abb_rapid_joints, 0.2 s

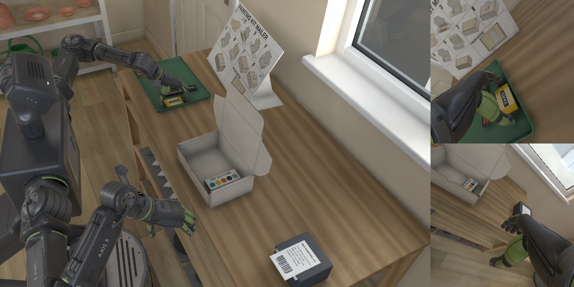R joints 123 89 -84 133 93 -90 40, 339 -325 953, 0 -1 -100, 100 8 0, 78, tips 15 1 124, 21 93 126, 4 93 126, -12 94 122, -27 93 108. L joints 106 77 -103 117 64 -66 54, 472 357 818, 1 0 -100, -99 -15 -1, 84, tips 15 3 124, 24 -96 126, 6 -97 125, -10 -40 66, -21 -39 60. Torso joints 232. Base. Camera 290 -902 1843, 20 68 -71, 97 -26 2
T_ROB_R: MoveAbsJ [122.9,88.9,-84.0,132.6,93.1,-89.5,39.8], vmax, fine, tool0;
T_ROB_R: g_MoveTo 77.6;
T_ROB_R: Set_thumb [14.7,0.7,124.4];
T_ROB_R: Set_index [20.7,93.5,125.7];
T_ROB_R: Set_middle [3.8,93.1,125.6];
T_ROB_R: Set_ring [-12.3,93.9,121.8];
T_ROB_R: Set_little [-26.8,93.2,107.7];
T_ROB_L: MoveAbsJ [105.8,77.4,-103.4,116.9,64.4,-66.3,54.2], vmax, fine, tool0;
T_ROB_L: g_MoveTo 84.2;
T_ROB_L: Set_thumb [14.7,2.7,124.3];
T_ROB_L: Set_index [23.6,-96.4,125.6];
T_ROB_L: Set_middle [6.1,-96.6,125.2];
T_ROB_L: Set_ring [-9.5,-40.4,66.2];
T_ROB_L: Set_little [-20.9,-39.5,60.0];
Set_torso [232.2];
Set_base [0.0,0.0,0.0];

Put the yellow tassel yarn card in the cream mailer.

T_ROB_R: Set_thumb [14.6,0.5,124.4];
T_ROB_R: Set_index [20.7,93.1,125.7];
T_ROB_R: Set_middle [4.1,92.6,125.6];
T_ROB_R: Set_ring [-12.2,93.5,121.7];
T_ROB_R: Set_little [-27.2,95.3,107.6];
T_ROB_L: MoveAbsJ [105.8,77.4,-103.5,116.8,64.6,-66.3,54.1], vmax, fine, tool0;
T_ROB_L: g_MoveTo 74.7;
T_ROB_L: Set_thumb [14.7,-2.2,124.3];
T_ROB_L: Set_index [23.6,-92.5,125.6];
T_ROB_L: Set_middle [6.1,-91.6,125.2];
T_ROB_L: Set_ring [-9.5,-40.4,66.5];
T_ROB_L: Set_little [-20.7,-39.5,60.1];
